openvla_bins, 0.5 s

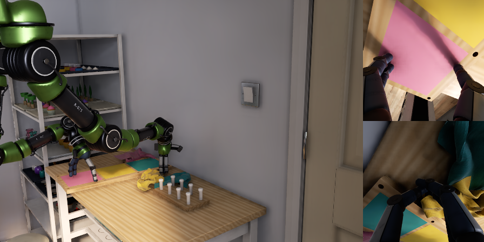R -80 235 1678, -1 98 20, -7 20 -98, 0, tips 0 2 139, 12 -6 142, -12 8 148. L -440 246 1613, 2 97 23, 85 10 -51, 124, tips 0 72 145, 12 -69 146, -12 -69 146. Base. Camera 1383, -3 -98 -21

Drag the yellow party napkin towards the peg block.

122 128 125 128 128 128 0 128 128 128 128 128 128 128 128 128 128 128 128 128 128 128 220 128 126 129 128 129 129 128 129 128 128 128 128
